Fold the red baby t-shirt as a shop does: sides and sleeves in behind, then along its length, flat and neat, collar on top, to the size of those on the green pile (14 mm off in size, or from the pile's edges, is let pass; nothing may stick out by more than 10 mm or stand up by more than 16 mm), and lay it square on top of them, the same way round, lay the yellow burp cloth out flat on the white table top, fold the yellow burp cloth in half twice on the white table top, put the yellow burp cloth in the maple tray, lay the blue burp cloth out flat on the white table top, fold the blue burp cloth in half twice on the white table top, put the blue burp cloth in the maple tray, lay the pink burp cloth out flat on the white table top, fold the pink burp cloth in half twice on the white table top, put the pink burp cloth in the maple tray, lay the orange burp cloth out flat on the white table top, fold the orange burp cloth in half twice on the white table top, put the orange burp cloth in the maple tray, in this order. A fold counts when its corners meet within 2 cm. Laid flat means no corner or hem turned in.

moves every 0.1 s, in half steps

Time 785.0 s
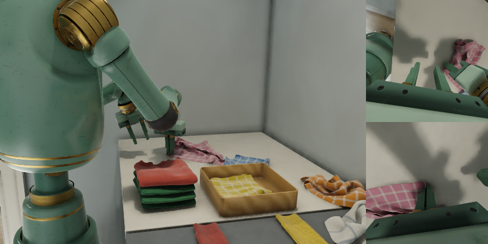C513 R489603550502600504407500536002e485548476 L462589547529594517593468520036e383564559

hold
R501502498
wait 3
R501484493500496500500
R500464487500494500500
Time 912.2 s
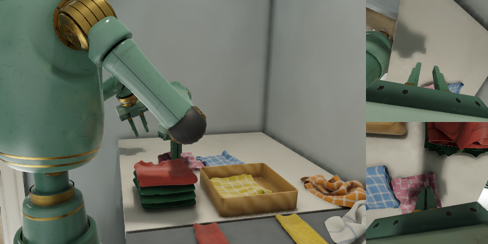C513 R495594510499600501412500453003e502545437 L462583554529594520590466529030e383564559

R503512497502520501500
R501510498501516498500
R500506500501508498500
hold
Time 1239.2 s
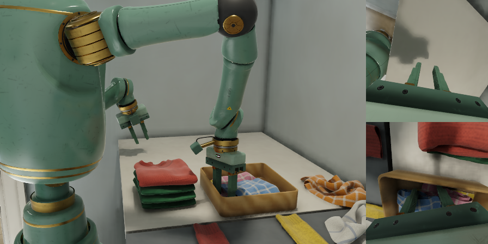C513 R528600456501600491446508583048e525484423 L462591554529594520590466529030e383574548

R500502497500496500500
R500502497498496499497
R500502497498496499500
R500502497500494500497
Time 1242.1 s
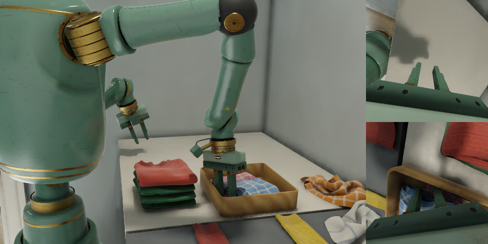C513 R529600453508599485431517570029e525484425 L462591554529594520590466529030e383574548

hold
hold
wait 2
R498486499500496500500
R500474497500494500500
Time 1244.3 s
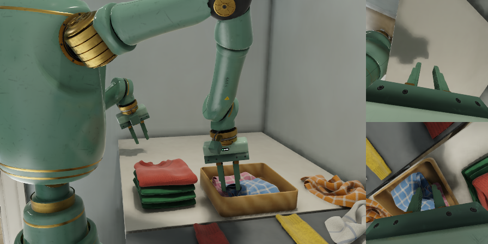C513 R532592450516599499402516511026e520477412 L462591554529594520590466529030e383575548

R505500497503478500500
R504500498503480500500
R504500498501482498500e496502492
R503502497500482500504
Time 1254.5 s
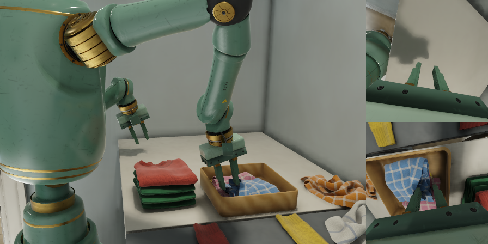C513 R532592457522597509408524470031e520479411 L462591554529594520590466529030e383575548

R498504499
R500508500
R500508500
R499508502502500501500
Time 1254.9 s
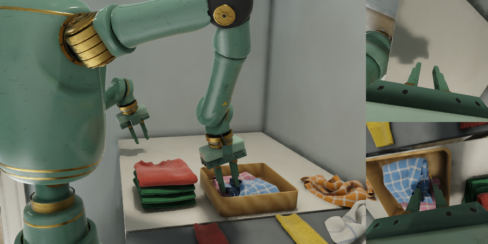C513 R532594457522597509408524470031e520481411 L462591554529594520590466529030e383575548

R497506500
R497506500499500502500
R499508502
R502508501
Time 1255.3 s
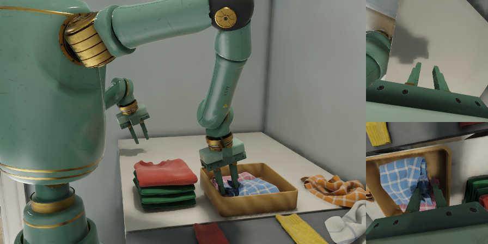C513 R532596457521597509407523470031e521482412 L462591554529594520590466529030e383575548

R500506500
R498504499502500501500
R498504499
R500506500
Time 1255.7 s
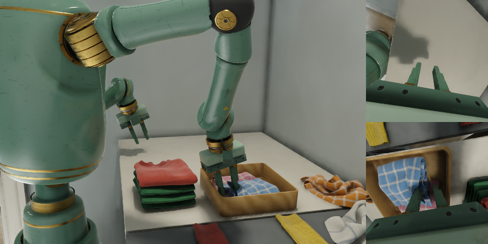C513 R532597457521597509407522470031e521483412 L462591554529594520590466529030e383575548

R500508500
R500508500
R500508500
R498508499
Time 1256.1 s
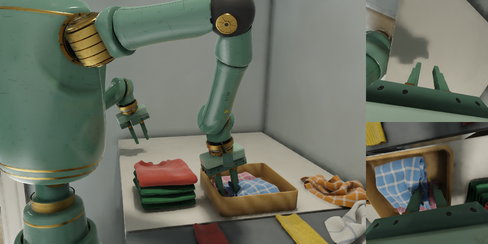C513 R532599457521597509407522470031e522484412 L462591554529594520590466529030e383575548

R499508502
R500506500
R498498499
hold
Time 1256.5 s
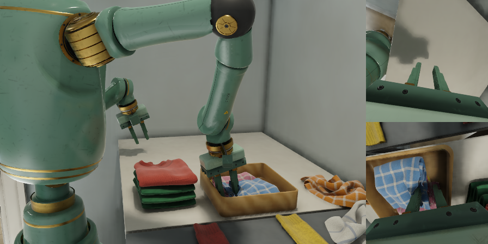C513 R532599457521597509407523470031e522485412 L462591554529594520590466529030e383575548

hold
R500500500
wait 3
R500502500501500496500
R500502500501500493503
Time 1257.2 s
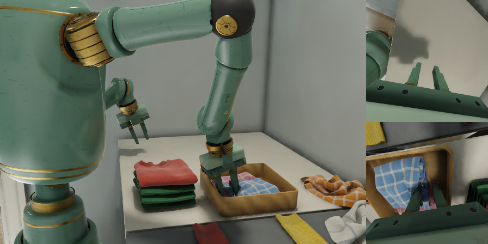C513 R532599457522597510408524470031e522486412 L462591554529594520590466529030e383575548

R498500499501500493500
R500502500504500493500
R502502501504500493497
R500500500502500494500
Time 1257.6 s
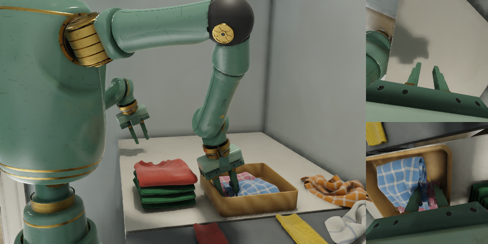C513 R532600457527596511409530471032e520489408 L462591554529594520590466529030e383575548

R500500500502500494497
R502500501502500494497
R502500501501500496497
R500500500498500499497
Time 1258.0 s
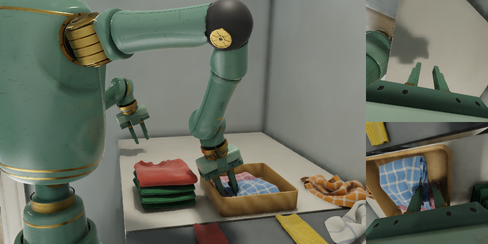C513 R532600457531594512410534471026e520491406 L462591554529594520590466529030e383575548

R500500500500500500497
R502502501501500498496
hold
R503500500
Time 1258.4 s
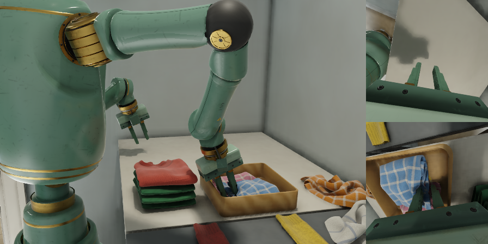C513 R532600457532594513411534471022e520491406 L462591554529594520590466529030e383575548

hold
R502500501500500500497
R502498501
R504500501500500500497
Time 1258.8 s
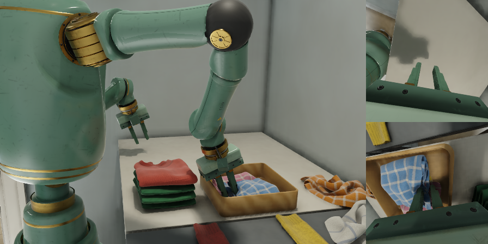C513 R533599457532594513411535471019e520491406 L462591554529594520590466529030e383575548

hold
R502500501500500503497
hold
R503500500500500500497
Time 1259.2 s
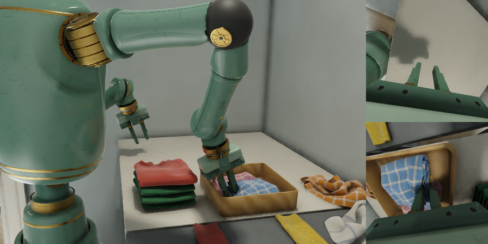C513 R533599458531594513410534471014e520490407 L462591554529594520590466529030e383575548

R504500501
R504500501499500502497
hold
hold
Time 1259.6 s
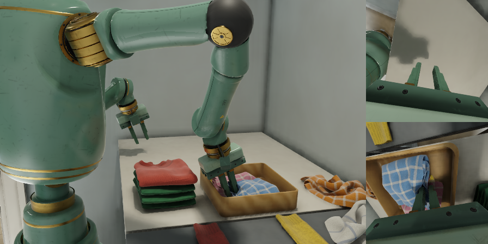C513 R534599458531594512410533471011e520489407 L462591554529594520590466529030e383575548

hold
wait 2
R504502501500500500497
R504502501500500500507
R504502501500500500507
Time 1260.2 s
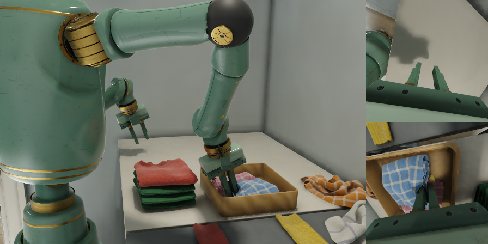C513 R534599458531594512410533471009e520489408 L462591554529594520590466529030e383575548

hold
hold
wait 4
R502498501499500502500
R502494501499502504500
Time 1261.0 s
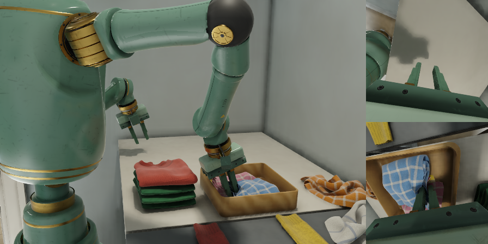C513 R534599458530594512410533471009e520489408 L462591554529594520590466529030e383575548

R500494500499502504500
R498494499498500506500
R496498499496500507500
R494500500496500507507
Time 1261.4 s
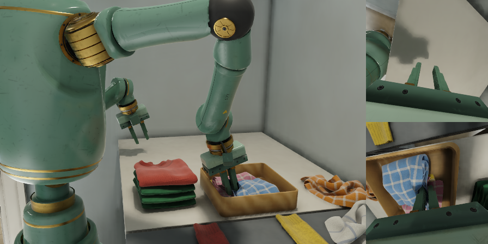C513 R534598458526596510408528471009e521486410 L462591554529594520590466529030e383575548

R493498502498500509500
R490498502498500509500
R490500502498500509500
R490500502496500507500
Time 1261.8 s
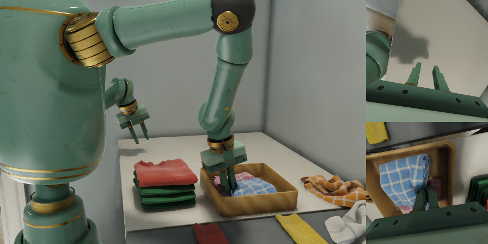C513 R532597458520598509407522471009e522483414 L462591554529594520590466529030e383575548

R487500502496500507500
R487500502498500509500
R489500501499500507500
R489500501498500506500
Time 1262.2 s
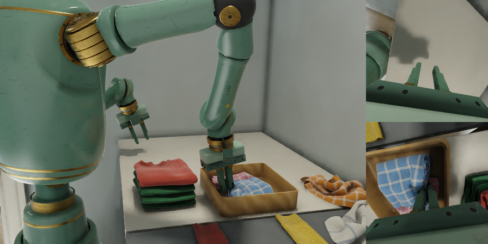C513 R530597459515599507406516470009e523481418 L462591554529594520590466529030e383575548

R489500501498500506500
R490500502498500506500
hold
hold
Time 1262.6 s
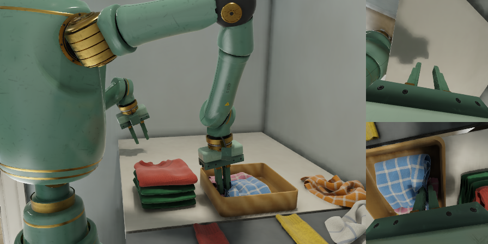C513 R528597459512599505405513470009e524480421 L462591554529594520590466529030e383575548

hold
R496498499499498507500
R491494498498498512500
R488496498496500515500e503480534
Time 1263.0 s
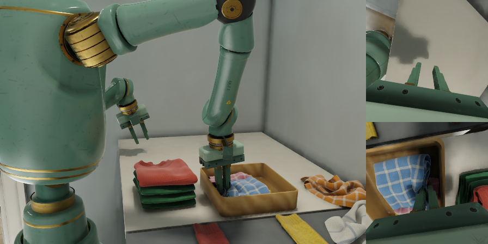C513 R528597459507600505405509469008e524477424 L462591554529594520590466529030e383575548

R488498498494502516507e503486534
R490500499496504515500e502490525
R490500499497502513500e501496511
R493500499
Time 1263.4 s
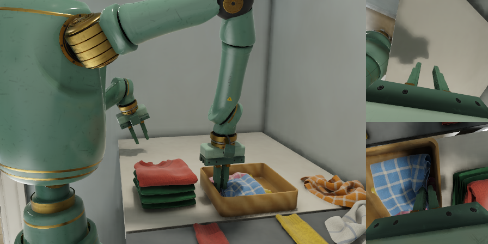C513 R525597459497600501404497471008e524475429 L462591554529594520590466529030e383576547

hold
hold
hold
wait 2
R500500500500502500490e501504493
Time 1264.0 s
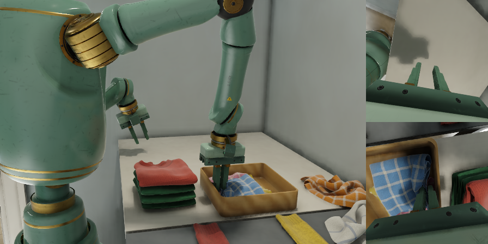C513 R525597459496600501404496471008e524475429 L462591554529594520590466529030e383576547

R503500500501502498514e500508484
R504500501501500498506e499506489
R504500501501498498507 Le501504498
R506500502500500497500
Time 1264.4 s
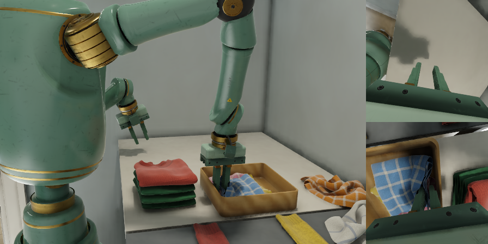C513 R526597459497600502404497471015e524477427 L462591554529594520590466529030e383576547

R505498504501500496500
R500500500
hold
hold
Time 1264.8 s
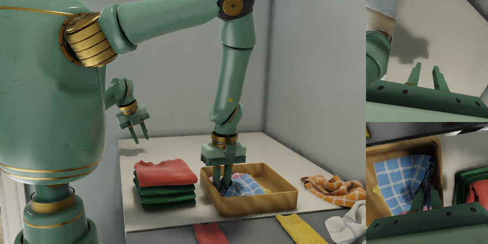C513 R527597459498600502404499471017e524476427 L462591554529594520590466529030e383575548

hold
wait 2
R500492500499500502500e498498490
R501484498e494492482
R501480498499500504500e494492482
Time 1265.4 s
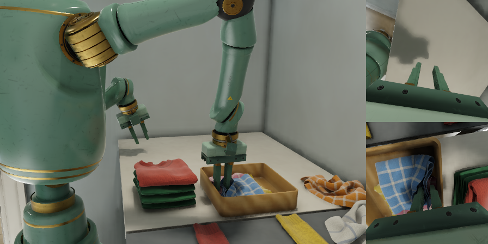C513 R527595459498600502404498471017e524476425 L462591554529594520590466529030e383575548

R500478500e493492481
R499474502497500503500e493488486
R497472500e492484491
R499470502
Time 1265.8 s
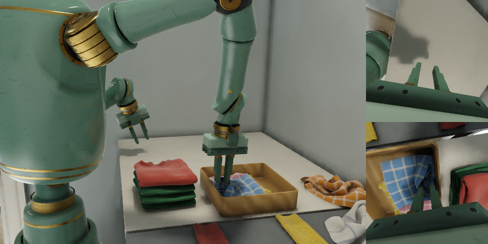C513 R527590459495600501404496471017e522473422 L462591554529594520590466529030e383575548

R500474500501500498504
R500474500501502496500
R501474498501502496507
R500476497500502497500
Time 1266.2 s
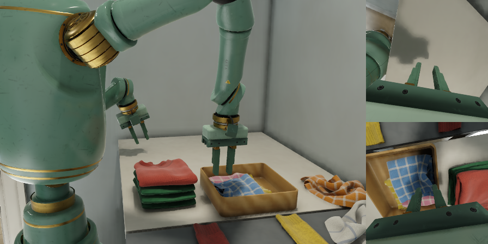C513 R527584459498600502404498472028e519468419 L462591554529594520590466529030e383575548

R498478496500504497504
R498480496
R498486496501502498500
R500492497
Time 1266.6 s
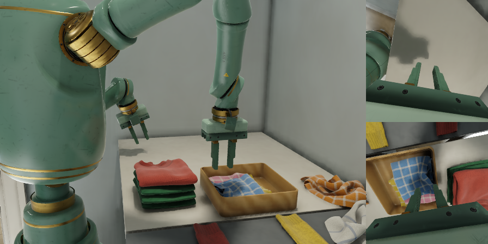C513 R527580458499600502403500474032e517465417 L462591554529594520590466529030e383575548

hold
hold
R499500502498506499500
R497500503498514499500
